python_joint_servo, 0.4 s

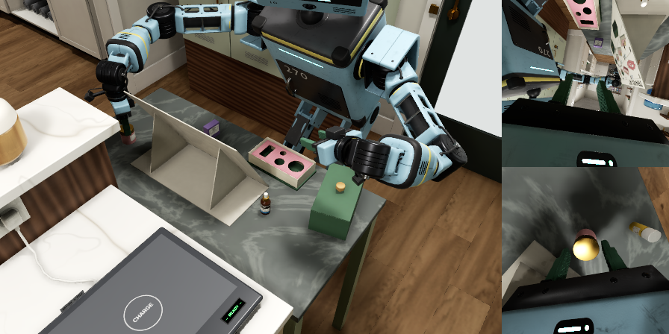R joints 124 49 -99 73 -86 85 -131, 605 -390 64, 0 0 -100, -43 -90 0, 58. L joints 96 56 -40 89 140 -98 118, 470 256 280, -29 -86 -42, 95 -32 0, 45. Torso joints 358. Base. Camera 1226 692 1022, -54 -46 -70, -65 76 0
right.servo_j([2.166, 0.858, -1.727, 1.277, -1.502, 1.481, -2.283])
right.gripper.move(0.058)
left.servo_j([1.684, 0.971, -0.697, 1.550, 2.451, -1.711, 2.058])
left.gripper.move(0.045)
torso.move(0.358)
base.move(0.000, 0.000, 0.000)

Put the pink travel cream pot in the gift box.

right.servo_j([2.184, 0.857, -1.780, 1.281, -1.481, 1.444, -2.282])
left.servo_j([1.693, 0.970, -0.695, 1.550, 2.453, -1.712, 2.064])
torso.move(0.355)
